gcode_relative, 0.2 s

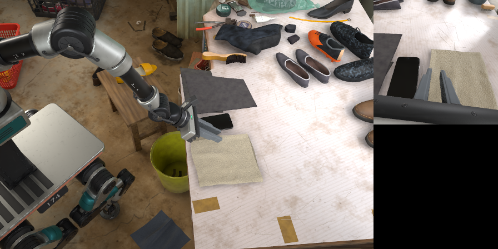R 520 -533 609, 53 -52 -67, -70 -71 0, 22. Camera -86 -900 1652, 44 38 -81, 65 -76 1

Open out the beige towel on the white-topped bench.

G91 G1 X1.5 Y-1.0 Z-12.1
